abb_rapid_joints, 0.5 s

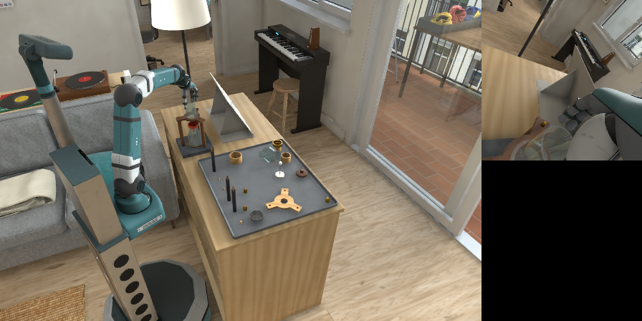R joints -28 15 90 39 1, 570 294 276, -1 1 -100, 89 46 -1, 80, tips 15 -5 124, 21 91 125, 4 90 125. Torso joints 537. Base. Camera -251 -1056 1094, 51 60 -62, 74 -67 -4
MoveAbsJ [-28.4,14.8,89.9,38.7,1.3], vmax, fine, tool0;
g_MoveTo 80.0;
Set_thumb [14.7,-4.7,124.2];
Set_index [21.1,91.1,125.4];
Set_middle [3.7,89.7,125.2];
Set_torso [536.6];
Set_base [0.0,0.0,0.0];

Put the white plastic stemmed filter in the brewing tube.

MoveAbsJ [-28.4,14.4,88.2,40.8,1.3], vmax, fine, tool0;
g_MoveTo 76.3;
Set_thumb [14.6,0.9,124.2];
Set_index [21.1,93.6,125.0];
Set_middle [3.8,92.2,124.7];
